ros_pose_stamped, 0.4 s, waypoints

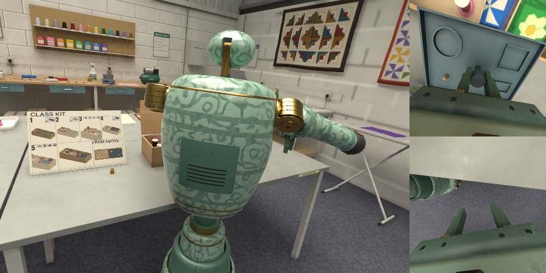R 378 -343 992, 0 -1 -100, 87 -50 0, 55. L 413 80 982, 0 1 -100, 73 -68 -1, 27. Base. Camera -769 -73 1368, 94 14 -31, 18 -98 10
right_pose: {position: {x: 0.3778, y: -0.3428, z: 0.9921}, orientation: {x: 0.866, y: 0.499, z: -0.004, w: 0.003}}
right_gripper: {position: 0.0554}
left_pose: {position: {x: 0.4129, y: 0.0801, z: 0.9825}, orientation: {x: -0.917, y: -0.399, z: 0.000, w: 0.003}}
left_gripper: {position: 0.0274}
base: {forward: 0.0000, left: 0.0000, turn_left: 0.000}

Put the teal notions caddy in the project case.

right_pose: {position: {x: 0.3780, y: -0.3427, z: 0.9920}, orientation: {x: 0.866, y: 0.499, z: -0.004, w: 0.003}}
left_pose: {position: {x: 0.4131, y: 0.0801, z: 0.9831}, orientation: {x: -0.917, y: -0.399, z: 0.000, w: 0.003}}
left_gripper: {position: 0.0174}
base: {forward: -0.0007, left: 0.0088, turn_left: -0.099}
